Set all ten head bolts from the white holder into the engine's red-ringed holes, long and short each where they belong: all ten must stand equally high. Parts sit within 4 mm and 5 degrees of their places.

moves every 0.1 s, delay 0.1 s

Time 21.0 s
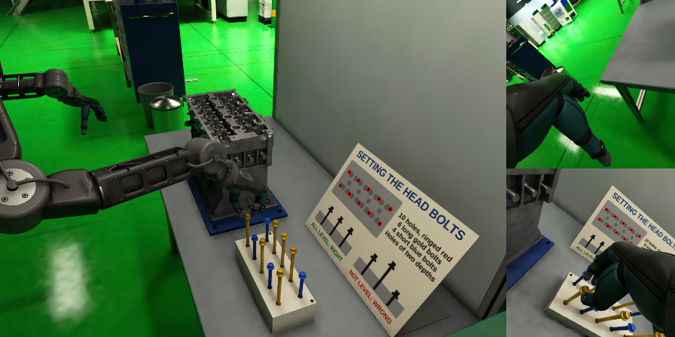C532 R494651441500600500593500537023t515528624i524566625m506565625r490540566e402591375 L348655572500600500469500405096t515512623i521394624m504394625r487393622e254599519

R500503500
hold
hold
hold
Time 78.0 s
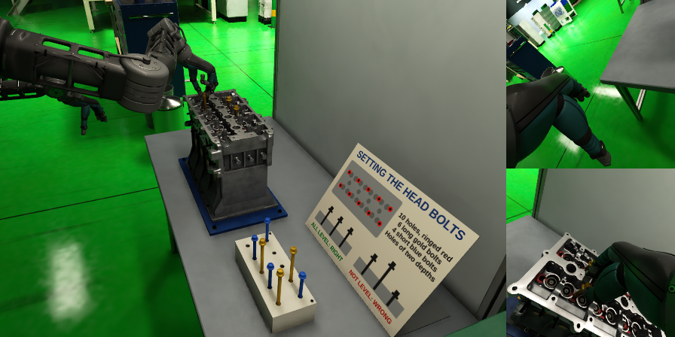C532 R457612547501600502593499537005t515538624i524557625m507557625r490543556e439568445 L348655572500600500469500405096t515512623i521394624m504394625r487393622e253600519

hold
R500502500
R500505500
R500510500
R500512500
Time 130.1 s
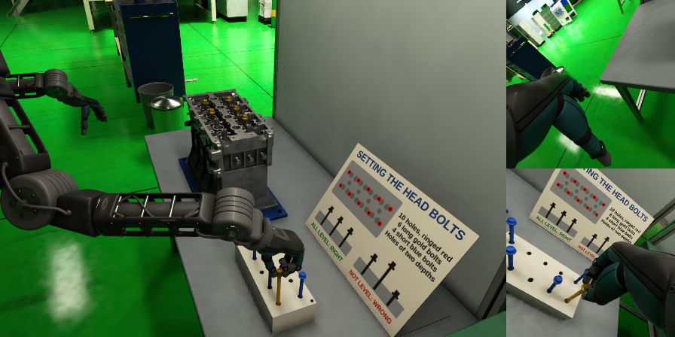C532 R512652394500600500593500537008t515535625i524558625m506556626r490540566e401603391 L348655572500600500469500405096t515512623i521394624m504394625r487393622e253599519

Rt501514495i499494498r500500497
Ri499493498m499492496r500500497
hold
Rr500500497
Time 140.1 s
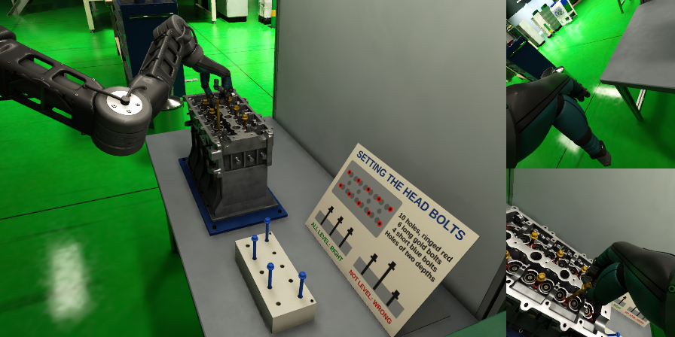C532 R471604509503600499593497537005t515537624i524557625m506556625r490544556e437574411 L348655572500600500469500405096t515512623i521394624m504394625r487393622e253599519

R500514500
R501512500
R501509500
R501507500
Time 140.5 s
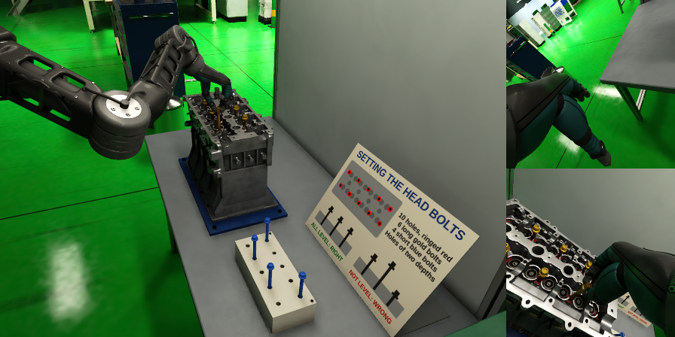C532 R471609509503600499593497537005t515537624i524557625m506556625r490544556e436576410 L348655572500600500469500405096t515512623i521394624m504394625r487393622e253599519

R500505500
R500504500
R500502500
hold
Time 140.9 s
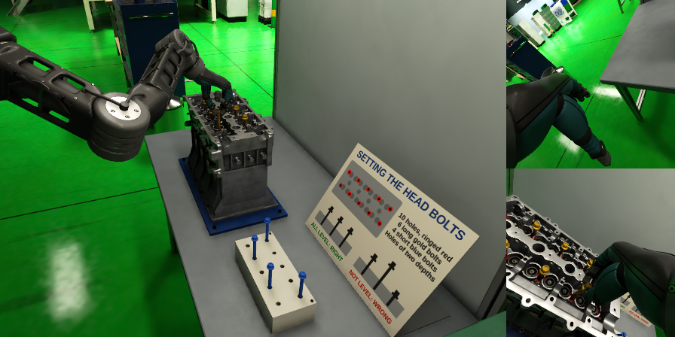C532 R472612509503600499593497537005t515537624i524557625m506556625r490544556e435577410 L348655572500600500469500405096t515512623i521394624m504394625r487393622e253599519

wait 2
R500503500
R500506500
R500511499i499494498m499491495
R500512499
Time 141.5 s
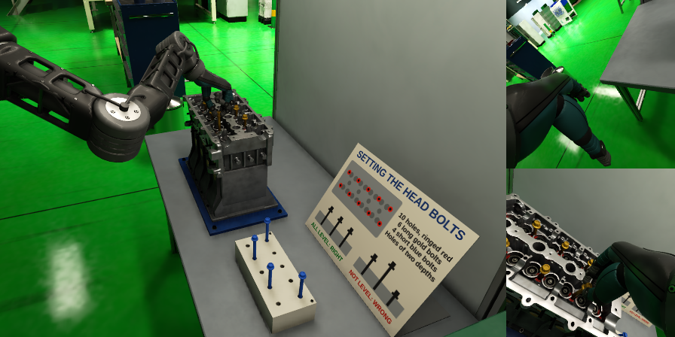C532 R472613509503600499593497537005t515537624i524557625m506556625r490544556e435577410 L348655572500600500469500405096t515512623i521394624m504394625r487393622e253599519

R500511499
R500508500
hold
hold
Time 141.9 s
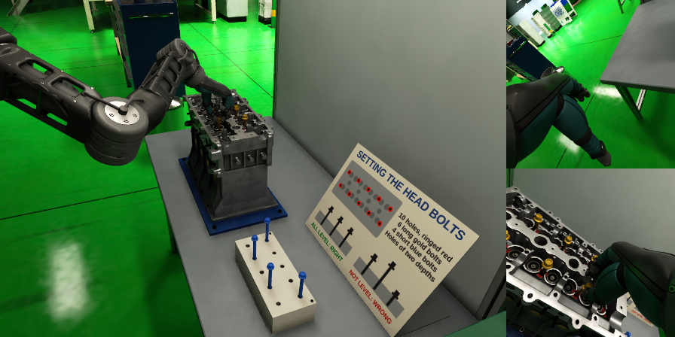C532 R472617509503600499593497537005t515537624i524557625m506556625r490544556e434579410 L348655572500600500469500405096t515512623i521394624m504394625r487393622e253599519

hold
Rt500509497i499495498m500493496
R500500500t500503499i499498499m500497499
Rt500499500i500501500m500501500
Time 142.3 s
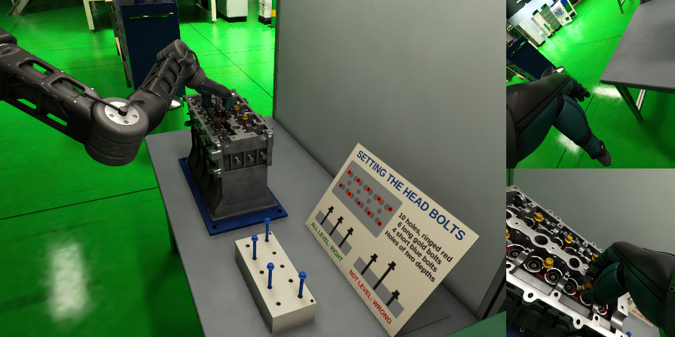C532 R472618509503600499593497537005t515537624i524557625m506556625r490544556e434579410 L348655572500600500469500405096t515512623i521394624m504394625r487393622e253599519

Rt500497500i500503500m500503500
Rt500495500i500505500m500506500
Rt500492500i500509500m500509500r500498504
Ri500506501r500497506
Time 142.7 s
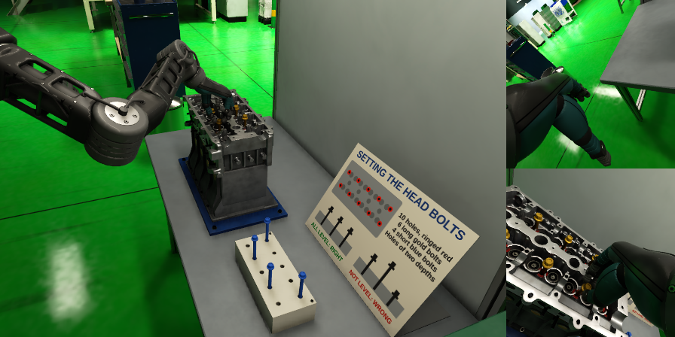C532 R472618509503600499593497537013t515533624i524561625m506560625r490543556e434579410 L348655572500600500469500405096t515512623i521394624m504394625r487393622e253599519

Rr500497507
Rr500499505
Rr500500504
hold
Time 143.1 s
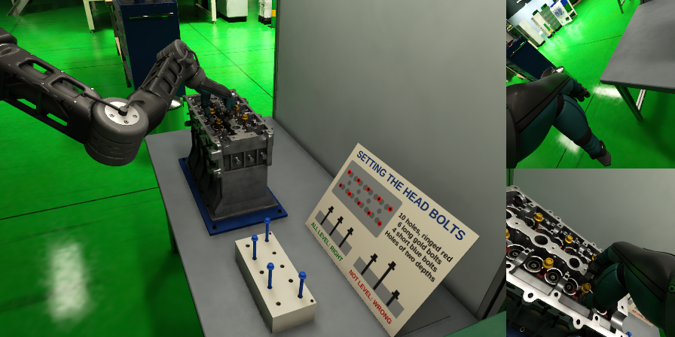C532 R472618509503600499593497537024t515528624i524566626m506566625r490540564e434579410 L348655572500600500469500405096t515512623i521394624m504394625r487393622e253599519

hold
Rr500500501
R500498500
R500493500
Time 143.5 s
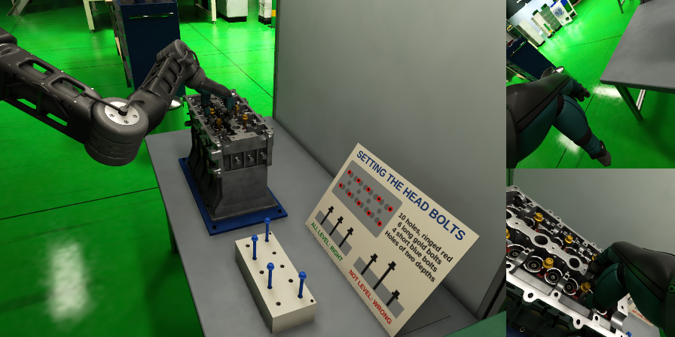C532 R472618509503600499593497537024t515527624i524566626m506566625r490540566e434579410 L348655572500600500469500405096t515512623i521394624m504394625r487393622e253599519

R500485500
R500477500
R501468500
R502460498
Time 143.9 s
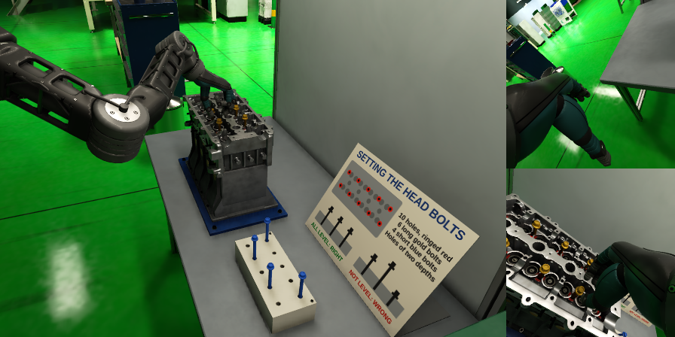C532 R471611509503600499593497537024t515527624i524566626m506566625r490540566e435577410 L348655572500600500469500405096t515512623i521394624m504394625r487393622e253599519

R506455492
R510455482
R515459472
R519467465
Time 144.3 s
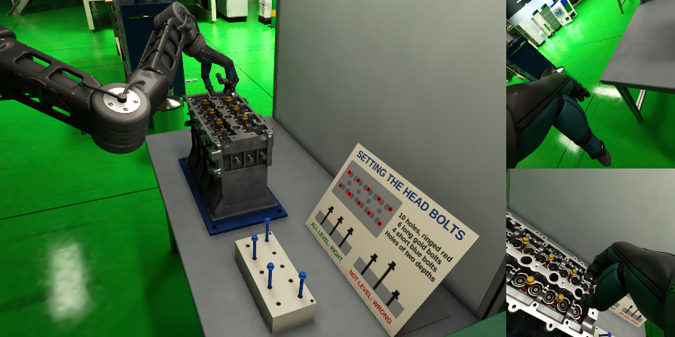C532 R474593504504600499593497537024t515527624i524566626m506566625r490540566e437572409 L348655572500600500469500405096t515512623i521394624m504394625r487393622e253599519

R521473461499500501500
R522477458
R523481456500500501500
R524487454
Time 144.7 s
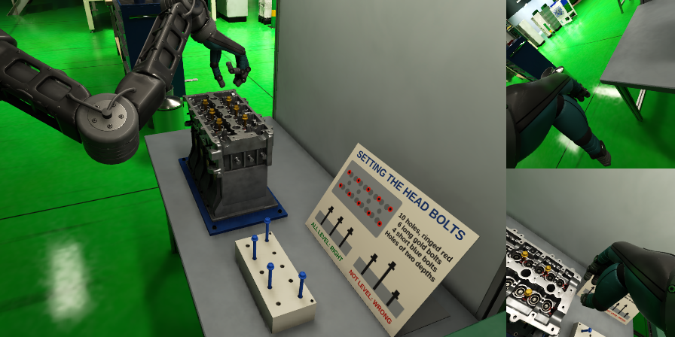C532 R482583490503600499593498537024t515527624i524566626m506566625r490540566e435574402 L348655572500600500469500405096t515512623i521394624m504394625r487393622e253599519

R524496454
R524509457
R522523461500500501500
R519535466e480518485
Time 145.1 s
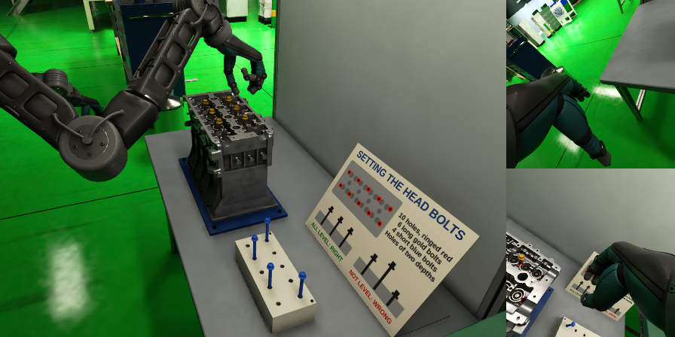C532 R493582470502600500593498537024t515527624i524566626m506566625r490540566e428581397 L348655572500600500469500405096t515512623i521394624m504394625r487393622e253599519

R516542471e479517485
R515546474500501500500e479516487
R514546476
R513547478500500500500
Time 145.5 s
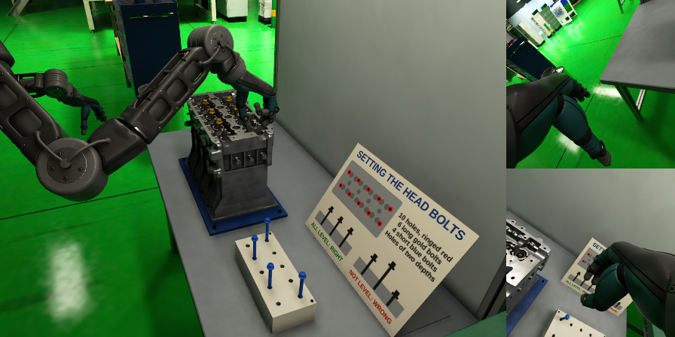C532 R500599458500600500593500537024t515527624i524566626m506566625r490540566e420589391 L348655572500600500469500405096t515512623i521394624m504394625r487393622e253599519

R512548479
R510549481500500500500
R509550483
R507551487
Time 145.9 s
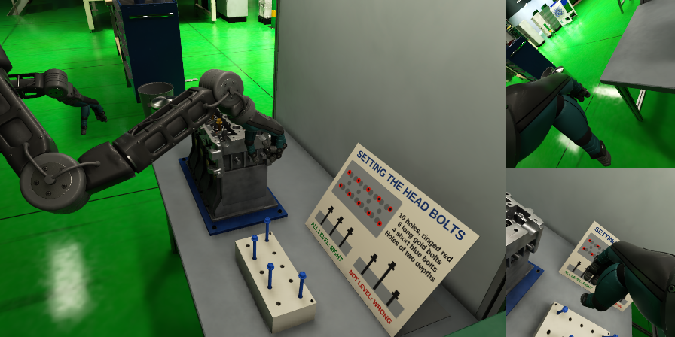C532 R504616451500600500593500537024t515527624i524566626m506566625r490540566e412594389 L348655572500600500469500405096t515512623i521394624m504394625r487393622e253599519

R506552490
R504552493500500500500
R503551495
R501549497e493507505
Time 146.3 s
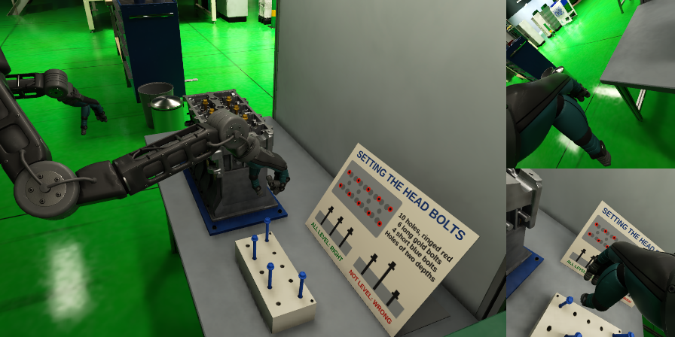C532 R507640446500600500593500537024t515527624i524566626m506566625r490540566e408599390 L348655572500600500469500405096t515512623i521394624m504394625r487393622e253599519

R500544499
R499537500
R499528501
R500518501
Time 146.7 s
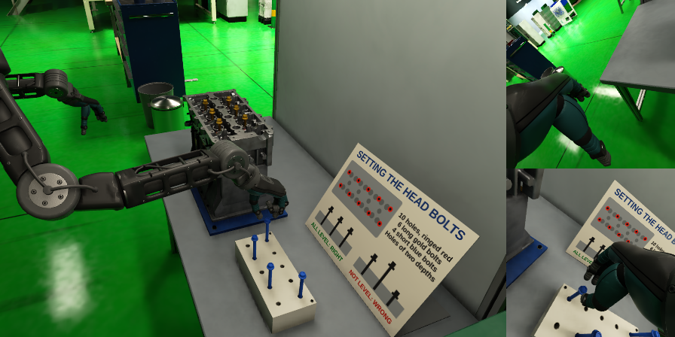C532 R507656445500600500593500537024t515527624i524566626m506566625r490540566e406601392 L348655572500600500469500405096t515512623i521394624m504394625r487393622e254599519

R500509500
hold
R500501500
hold
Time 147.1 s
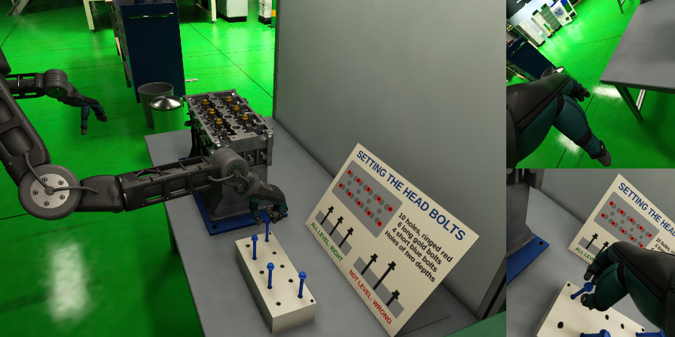C532 R506661446500600500593500537024t515527624i524566626m506566625r490540566e405603394 L348655572500600500469500405096t515512623i521394624m504394625r487393622e254599519

hold
R501498499t500504500i500494500m501495500
hold
Ri500494500m500495500
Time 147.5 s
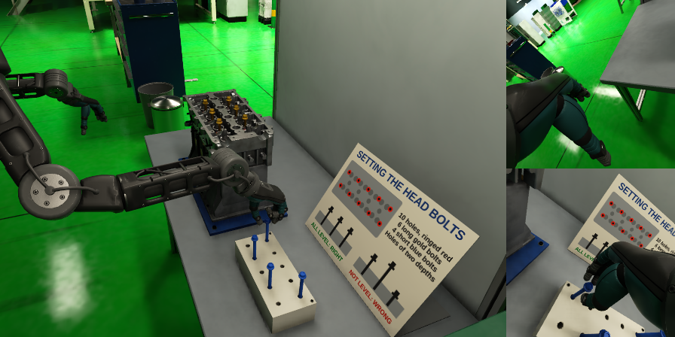C532 R507661445500600500593500537020t515529624i524563626m506564626r490540566e405602394 L348655572500600500469500405096t515512623i521394624m504394625r487393622e253599519

Rt500503501i500494500m500494500
Rt500503501i500494500m500495500
Rt500504500i500494500m500494500
Rt500502499i499497499m500499499
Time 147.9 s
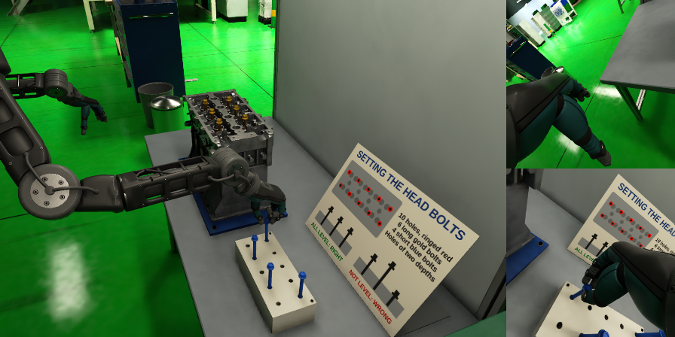C532 R507660445500600500593500537011t515532625i524557626m506558626r490540566e405602394 L348655572500600500469500405096t515512623i521394624m504394625r487393622e253599519

Rt501508497i499496498m500497498r500500499
Rt501509497r500500497
hold
Rr500500497
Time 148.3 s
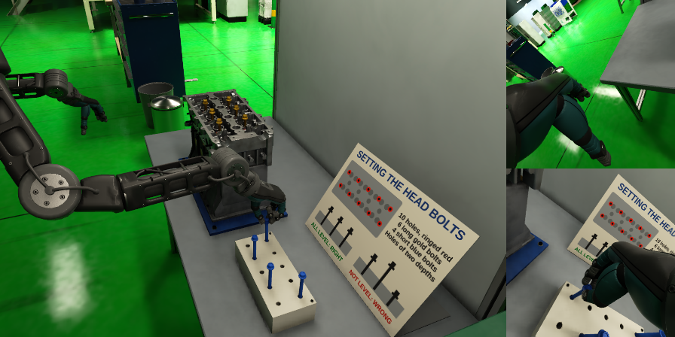C532 R507660445500600500593500537007t515534624i524555625m507557625r490540564e405602394 L348655572500600500469500405096t515512623i521394624m504394625r487393622e253599519

Ri499496499m499497499r500501497
hold
hold
hold
hold
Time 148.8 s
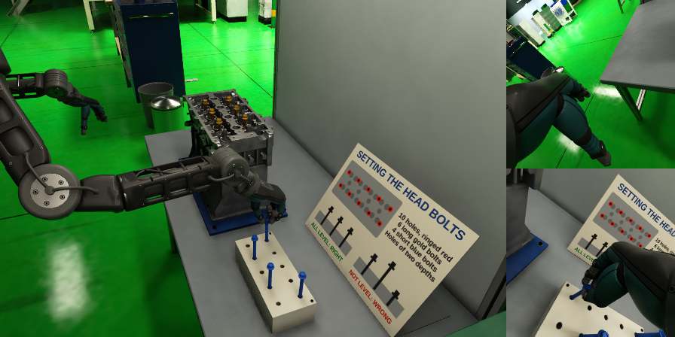C532 R507660445500600500593500537007t515534624i524555626m506556625r490541561e405602394 L348655572500600500469500405096t515512623i521394624m504394625r487393622e253599519

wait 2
R500497500
R500493499
R500489499
R500487500t501508498m500497499r500500499
R500487500t501509497i499495498m500496498r500500498
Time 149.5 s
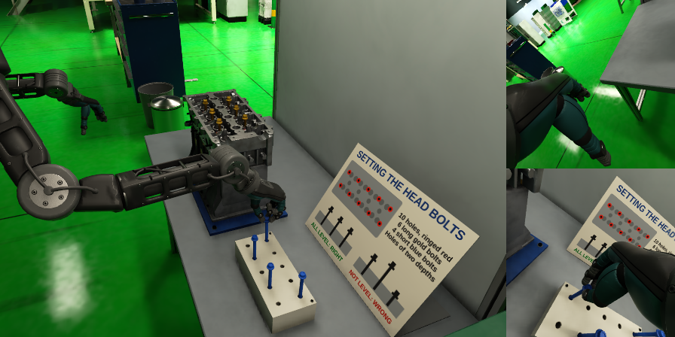C532 R507659445500600500593500537006t515535624i524555626m506556625r490541561e405602393 L348655572500600500469500405096t515512623i521394624m504394625r487393622e253599519

R501490500t501510497
R501495500t501511497i498494498m500495498r500501498
R500498501t501512496i498494498m500494497r500501498
Rt502513496r500501498
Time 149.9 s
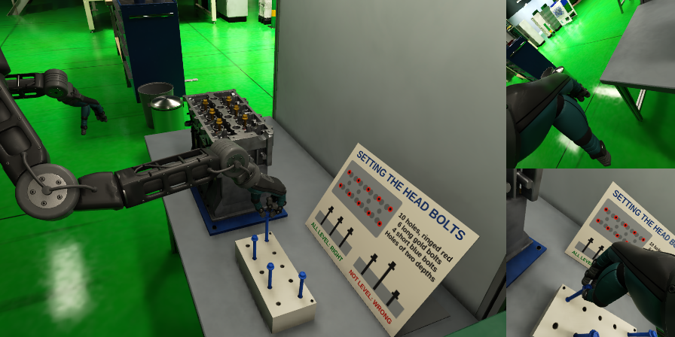C532 R507654445500600500593500537005t515535624i524554625m506556625r490541559e406601392 L348655572500600500469500405096t515512623i521394624m504394625r487393622e253599519

hold
R500499500
R500496500
R501490500
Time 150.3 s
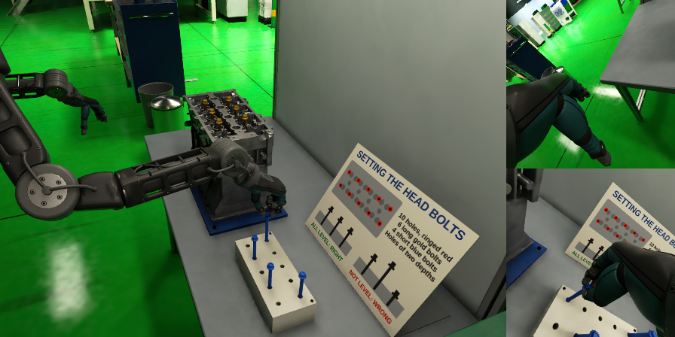C532 R507654445500600500593500537005t515536624i524555625m506556625r490543557e405601392 L348655572500600500469500405096t515512623i521394624m504394625r487393622e253599519

R501483499
R501477499
R500469499
R500463500
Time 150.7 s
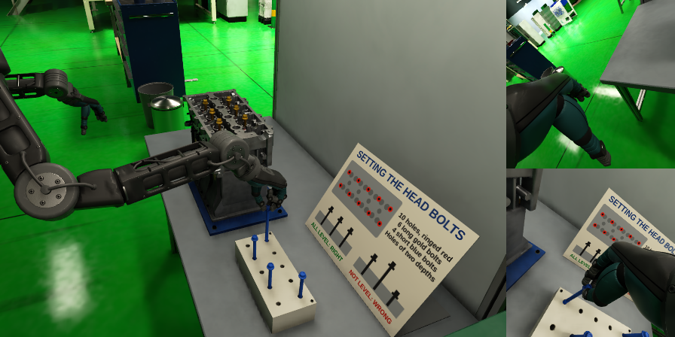C532 R507649445500600500593500537005t515536624i524555625m506556625r490543557e406600391 L348655572500600500469500405096t515512623i521394624m504394625r487393622e253599519

R501458502t501512496i498493497m500492496r500501499
R501457505
R500457509
R499458512
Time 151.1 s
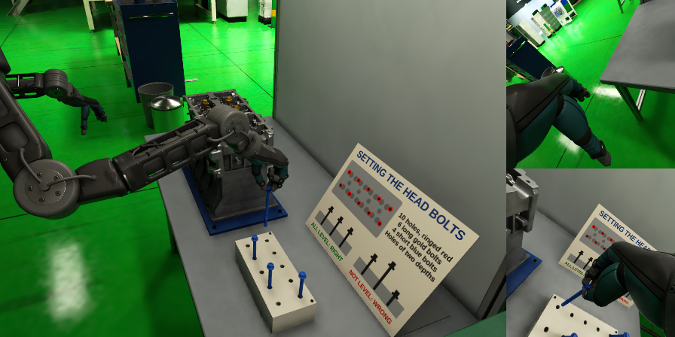C532 R507632446500600500593500537005t515536624i523555625m506556625r490543556e409597389 L348655572500600500469500405096t515512623i521394624m504394625r487393622e253599519

R500458516
R501459518e519486505
R501459519e521484506
R501460519
